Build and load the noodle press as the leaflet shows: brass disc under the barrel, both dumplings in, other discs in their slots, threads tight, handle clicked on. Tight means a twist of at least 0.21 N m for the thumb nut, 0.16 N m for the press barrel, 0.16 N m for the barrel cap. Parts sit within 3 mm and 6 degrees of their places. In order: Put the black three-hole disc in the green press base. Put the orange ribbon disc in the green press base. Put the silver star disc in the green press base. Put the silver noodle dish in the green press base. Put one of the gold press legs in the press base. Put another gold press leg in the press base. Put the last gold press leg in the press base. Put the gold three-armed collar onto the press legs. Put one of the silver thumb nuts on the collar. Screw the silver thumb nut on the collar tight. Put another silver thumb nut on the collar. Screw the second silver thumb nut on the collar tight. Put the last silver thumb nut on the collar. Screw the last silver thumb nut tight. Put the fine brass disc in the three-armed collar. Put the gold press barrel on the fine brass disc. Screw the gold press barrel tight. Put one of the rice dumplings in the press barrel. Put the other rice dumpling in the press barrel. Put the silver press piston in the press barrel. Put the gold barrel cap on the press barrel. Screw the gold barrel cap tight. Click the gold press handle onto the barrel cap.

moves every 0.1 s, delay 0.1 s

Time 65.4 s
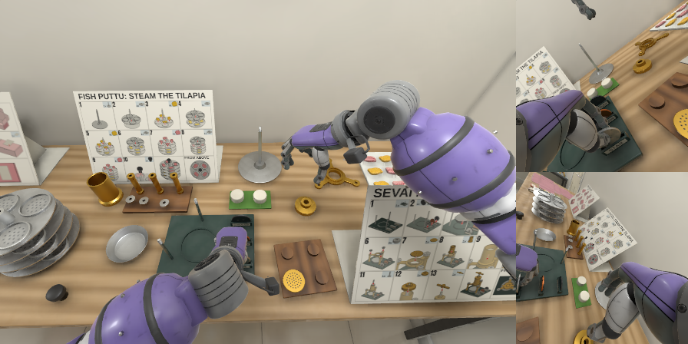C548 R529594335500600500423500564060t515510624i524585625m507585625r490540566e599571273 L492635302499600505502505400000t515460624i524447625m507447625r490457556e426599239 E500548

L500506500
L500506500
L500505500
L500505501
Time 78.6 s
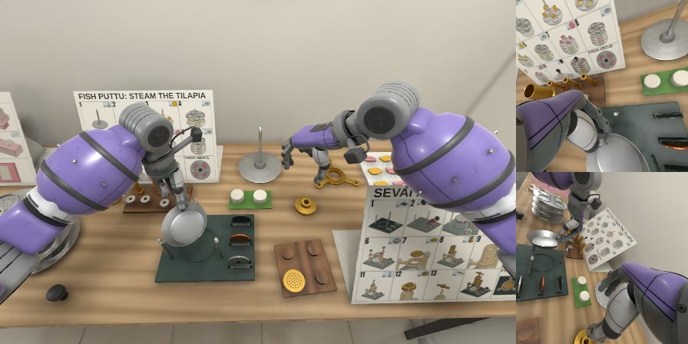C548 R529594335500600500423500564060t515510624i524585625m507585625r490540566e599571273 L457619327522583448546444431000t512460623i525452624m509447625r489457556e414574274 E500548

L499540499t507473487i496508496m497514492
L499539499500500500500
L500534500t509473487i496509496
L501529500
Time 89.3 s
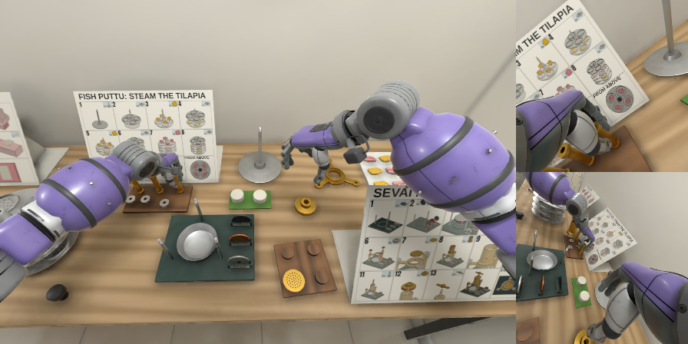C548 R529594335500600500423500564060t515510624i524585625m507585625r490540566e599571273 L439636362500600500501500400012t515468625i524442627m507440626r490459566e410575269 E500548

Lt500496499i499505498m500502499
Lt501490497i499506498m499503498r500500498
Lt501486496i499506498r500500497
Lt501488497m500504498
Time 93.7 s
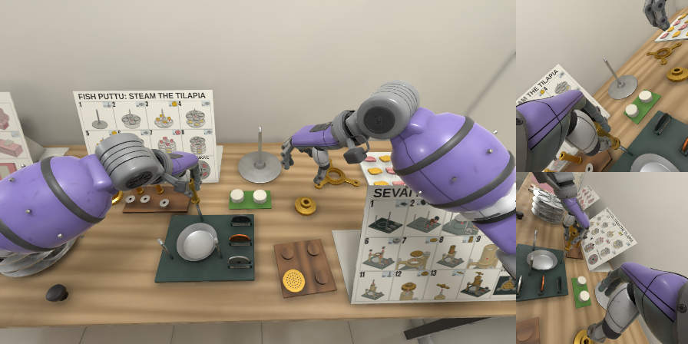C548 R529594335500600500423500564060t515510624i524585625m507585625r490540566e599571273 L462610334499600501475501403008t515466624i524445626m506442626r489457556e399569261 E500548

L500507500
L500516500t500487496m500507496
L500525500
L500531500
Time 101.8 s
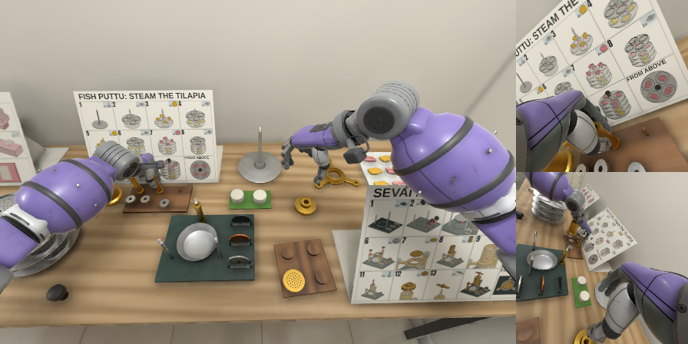C548 R529594335500600500423500564060t515510624i524585625m507585625r490540566e599571273 L422636361500600500527500404009t515467624i525443626m507444625r490460563e407574267 E500548

hold
Lr500500497
Lt502488497r500499497
hold
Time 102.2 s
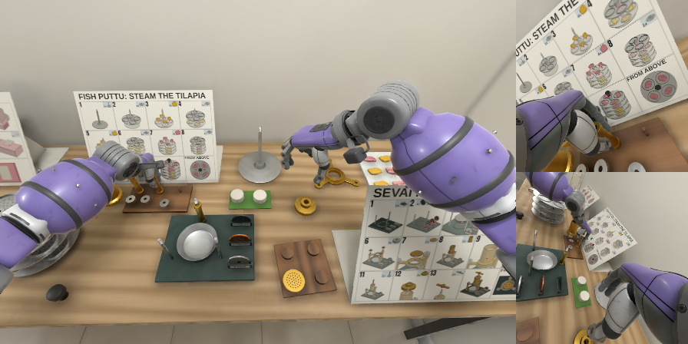C548 R529594335500600500423500564060t515510624i524585625m507585625r490540566e599571273 L422636361500600500527500404009t514468625i525444626m507444625r490460560e407574267 E500548

Lr500499498
Lm499505498r500499498
hold
hold
L500490500t503487496i498508497r500499499
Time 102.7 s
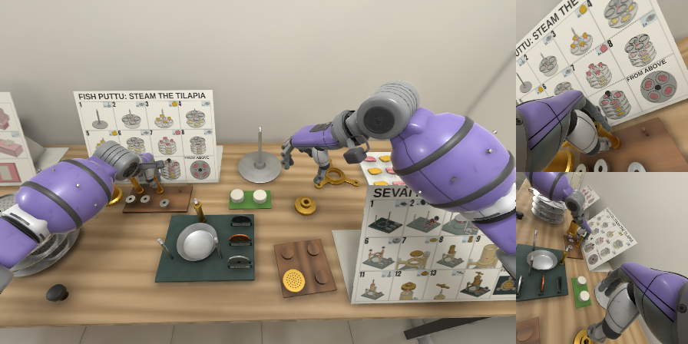C548 R529594335500600500423500564060t515510624i524585625m507585625r490540566e599571273 L422636361500600500527500404008t514467625i525444626m506444625r490458556e407574267 E500548

L500479500
L500469499500502500500t503486496i498509497
L502466495500505500500t502486496
L506468486500514500500i497509497m500505498
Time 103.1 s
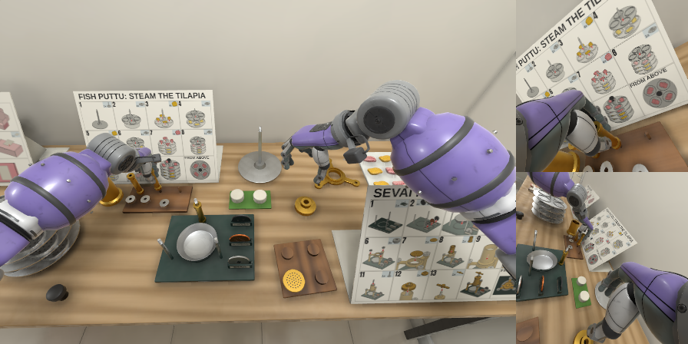C548 R529594335500600500423500564060t515510624i524585625m507585625r490540566e599571273 L422629361500600500526500403008t515467625i525444626m506444625r490457555e405572266 E500548

L509472478500523500500
L510474474499528500500i497510497
L511473473499530500500e475474483
L512473473499530499500
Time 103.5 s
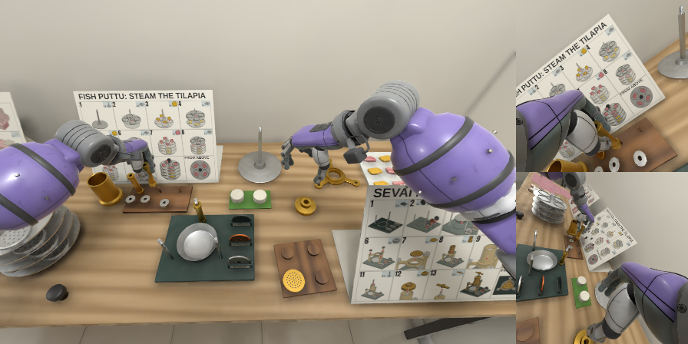C548 R529594335500600500423500564060t515510624i524585625m507585625r490540566e599571273 L426617353499600500498500400008t515467625i524443626m506444625r490457555e396565260 E500548

L512474472499530499500
L512478472500530499500
L511480472500530499500
L512484471499530499500
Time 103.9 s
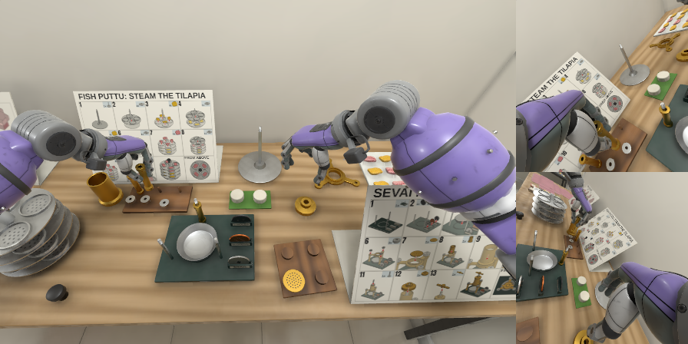C548 R529594335500600500423500564060t515510624i524585625m507585625r490540566e599571273 L431606342499600500456500410008t515467625i525444627m506444625r490457555e388555254 E500548

L513486471499530499500
L514492469499530499500
L515496466499530500500
L515501464500530500500
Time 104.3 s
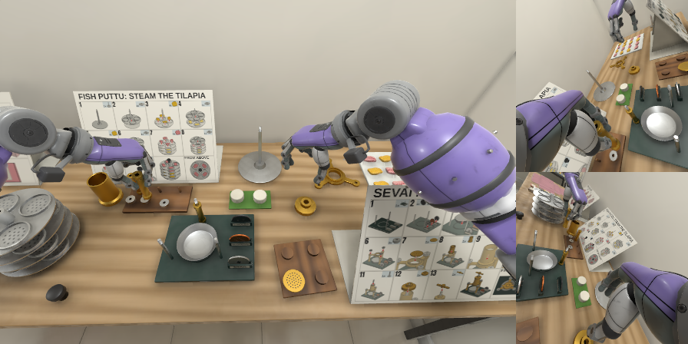C548 R529594335500600500423500564060t515510624i524585625m507585625r490540566e599571273 L436601330500600500423500437008t515467625i525444627m506444625r490457555e385550250 E500548

L515505464500530499500
L514508465499529499500
L514509466499528500500
L512508473499522500500
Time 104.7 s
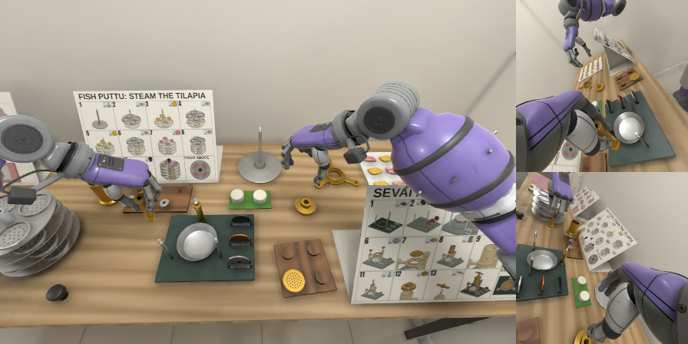C548 R529594335500600500423500564060t515510624i524585625m507585625r490540566e599571273 L443602313500600500402500479008t515467625i525444627m506444625r490457555e384550247 E500548

L510506481499516500500
L505503491499509500500
L502501497
hold
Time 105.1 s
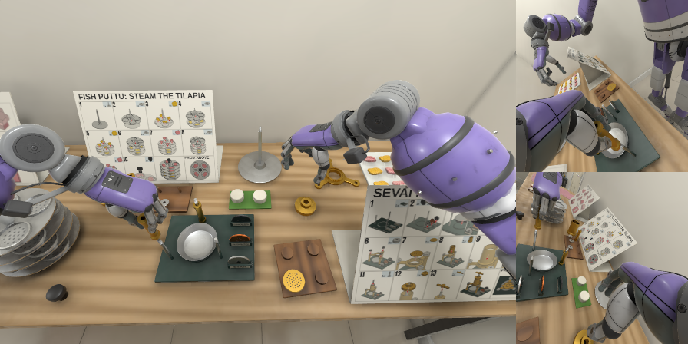C548 R529594335500600500423500564060t515510624i524585625m507585625r490540566e599571273 L446605306500600500400500499008t515467625i525444627m506444625r490457555e384551247 E500548

hold
L500501500499500499500
L500503500498500498500
L500505500498499498500
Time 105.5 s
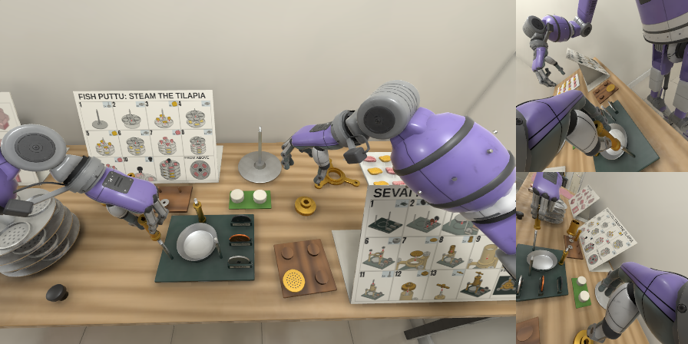C548 R529594335500600500423500564060t515510624i524585625m507585625r490540566e599571273 L447605306501600498400501500008t515467625i525444627m506444625r490457555e384552248 E500548

L500506500497499498500
L500506500497500498500
L501506500
L501506500499500500500i497511495
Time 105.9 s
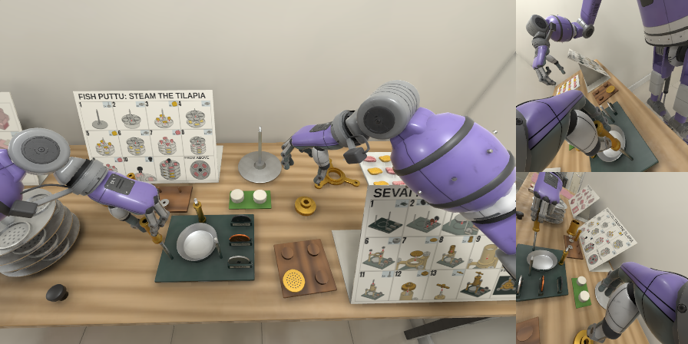C548 R529594335500600500423500564060t515510624i524585625m507585625r490540566e599571273 L447608306504600495400504499008t515467625i525444627m506444625r490457555e385554248 E500548

L500505500
L500505500
L500503500
hold
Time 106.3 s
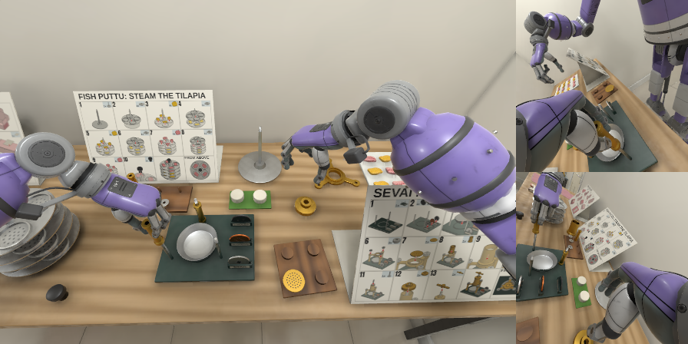C548 R529594335500600500423500564060t515510624i524585625m507585625r490540566e599571273 L447610306503600494400503499008t515467625i524444626m506444625r490457555e386555248 E500548

L500500500
hold
L500501500
L500508500
L500517500
L500525500
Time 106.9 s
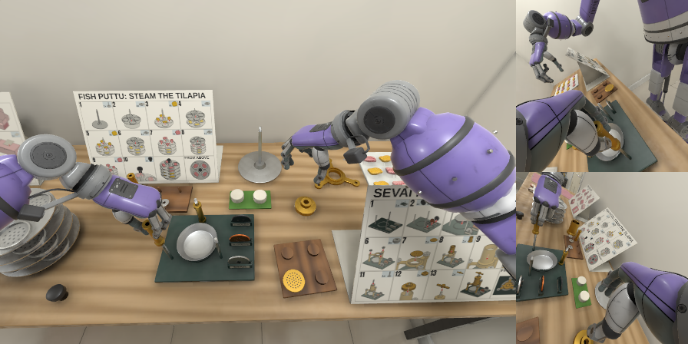C548 R529594335500600500423500564060t515510624i524585625m507585625r490540566e599571273 L447611306503600494400503499008t515467625i524444626m506444625r490457555e386555248 E500548

L501531500
L501534500e506512502
L500533500e506511502
L500529500
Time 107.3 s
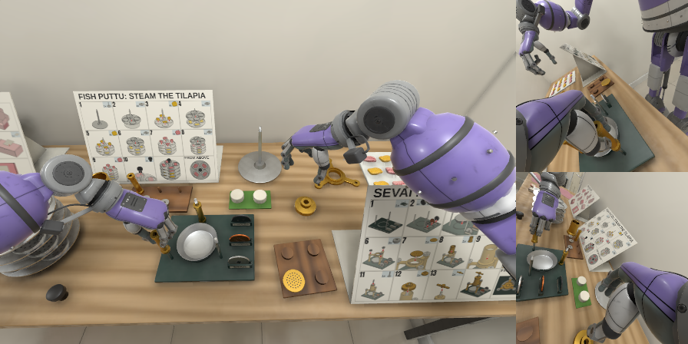C548 R529594335500600500423500564060t515510624i524585625m507585625r490540566e599571273 L447623306503600494400503499008t515467625i524445626m506444625r490457555e388560249 E500548

L500524499
L500517499
L500512500
L500506500
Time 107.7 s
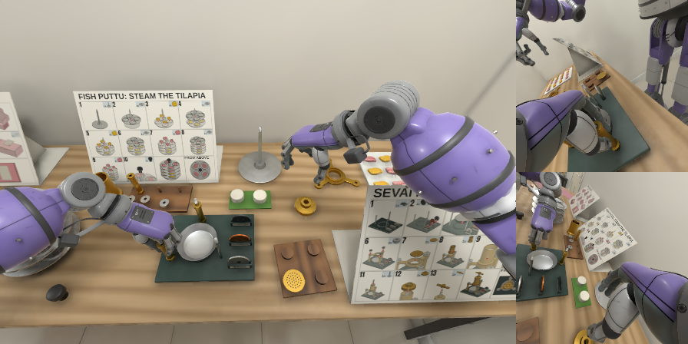C548 R529594335500600500423500564060t515510624i524585625m507585625r490540566e599571273 L447634306503600494400503499008t515467625i524445626m506444625r490457555e391564249 E500548

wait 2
Lt502485495i497509497m500504499
Lt501488496i498508497m500503499
Lt500495499i499503499m500501499
Lt500501500i500500499m500500499
Lt500501500i500499500m500499500
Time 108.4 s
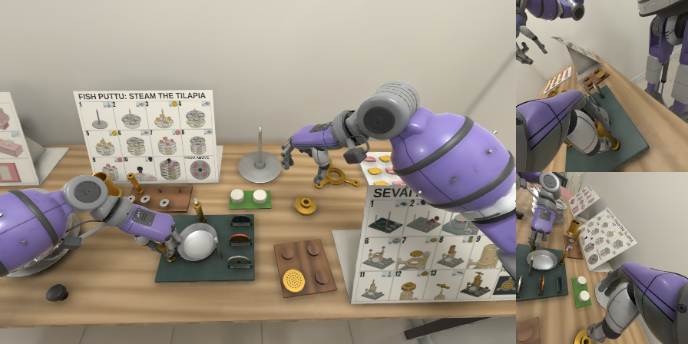C548 R529594335500600500423500564060t515510624i524585625m507585625r490540566e599571273 L447635306503600494400503499009t515468625i524444626m506444625r490457555e391565249 E500548

Lt500502500i500499500m500498500
Lt500502500i500498500m500497500
Lt501504500i500496500m500496500
L500500500500500499500t501502500
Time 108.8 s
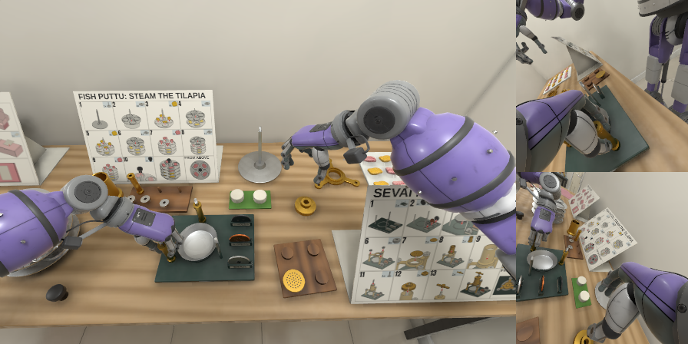C548 R529594335500600500423500564060t515510624i524585625m507585625r490540566e599571273 L447635306503600494400503499014t514471625i524442626m506441625r490457555e391565249 E500548

Lt500499500i500496500m500498500r500501503
Lm500499500r500503506
Li499498499m500497500r500502507
Lt500505499i499494499m500493500r500501506
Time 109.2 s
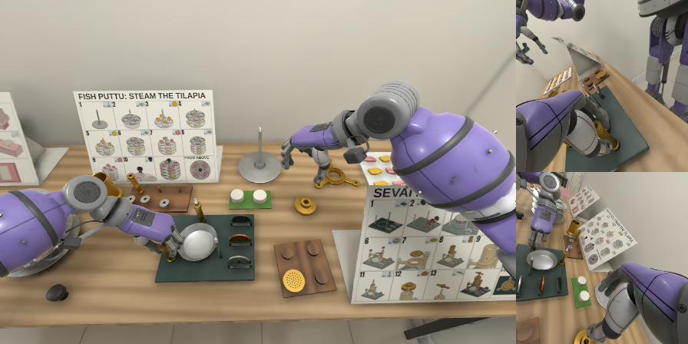C548 R529594335500600500423500564060t515510624i524585625m507585625r490540566e599571273 L447635306504600494400504499018t515471625i524437626m506438625r490459560e391565249 E500548

Li500494500r500500504
Lr500500503
Lm500498500
L500495500t500502500i500497500m500497500
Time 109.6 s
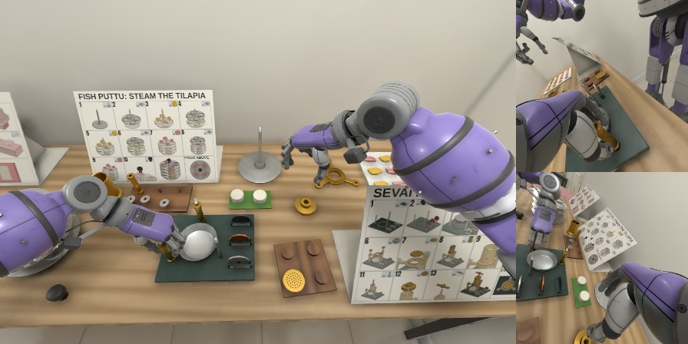C548 R529594335500600500423500564060t515510624i524585625m507585625r490540566e599571273 L447635306504600494400504499029t515476624i524431625m506432625r490460566e391565249 E500548

L500488500
L500476500
L500465500
L500460500
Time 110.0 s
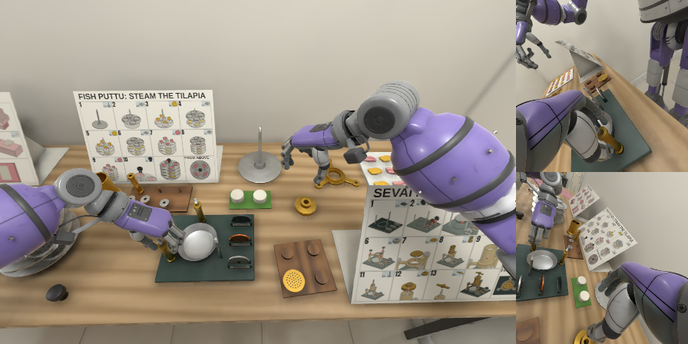C548 R529594335500600500423500564060t515510624i524585625m507585625r490540566e599571273 L447628306504600494400504499033t515477624i524429625m506429625r490459566e390563249 E500548

L499461501
L495473506499495500500
L490486514500488501500
L481496525500479501500
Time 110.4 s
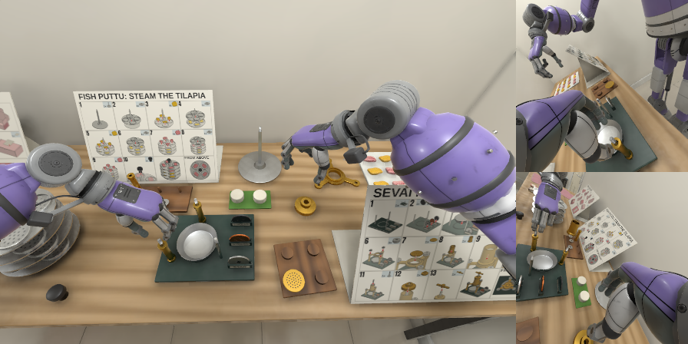C548 R529594335500600500423500564060t515510624i524585625m507585625r490540566e598571273 L445614309504600495400503491033t515477624i524428625m506429625r490459566e386556248 E500548

L475500533500473501500t500501500
L472502537500469501500
L472503538501468502500
L472503538501469502500e500496503
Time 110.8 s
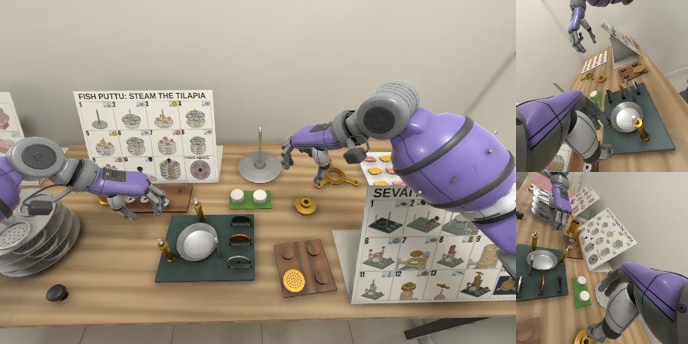C548 R529594335500600500423500564060t515510624i524585625m507585625r490540566e599571273 L435615321504600495410502456034t515478624i524428625m506429625r490459566e385555248 E500548

L472502538501468502500m500499500
L472502539501468502500
L472504539501468502500
L472504540501468502500
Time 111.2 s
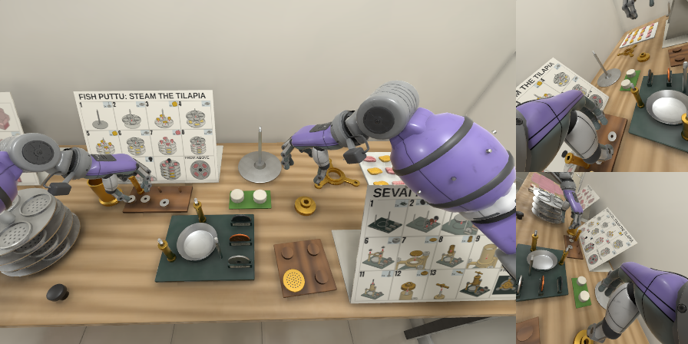C548 R529595335500600500423500564060t515510624i524585625m507585625r490540566e599571273 L422616340503600498444500417035t515478624i524428625m506428625r490459566e387555252 E500548

L473504539501469502500i500499500
L473504538501469502500
L475503536501470502500
L479502530501475502500
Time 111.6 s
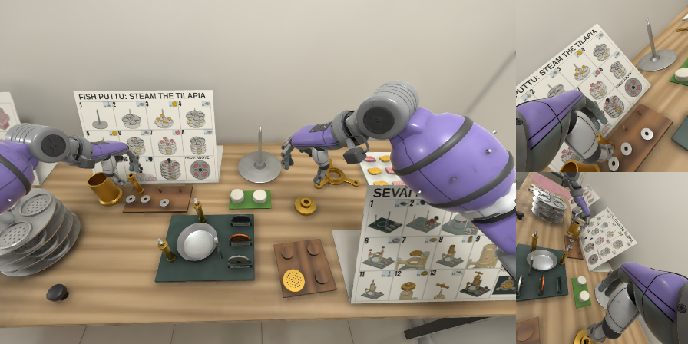C548 R529595335500600500423500564060t515510624i524585625m507585625r490540566e599571273 L412617353502600499479499402035t515478624i524428625m506428625r490459566e390558257 E500548

L484501522501482502500
L491501512501491502500
hold
hold
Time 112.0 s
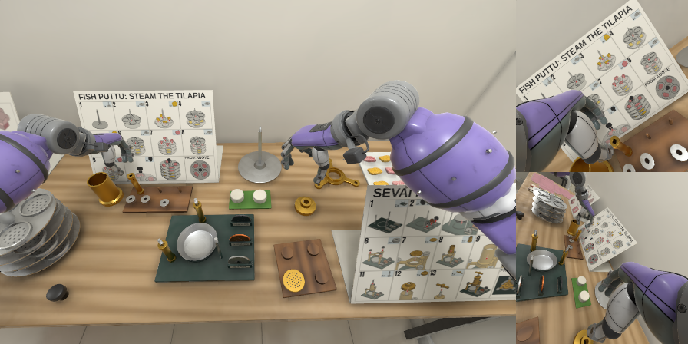C548 R529595335500600500423500564060t515510624i524585625m507585625r490540566e598571273 L406618361501600500501500400035t515478624i524428625m506428625r490459566e395560263 E500548

L500500500500500500500
L500500500
L500501500
L501509500
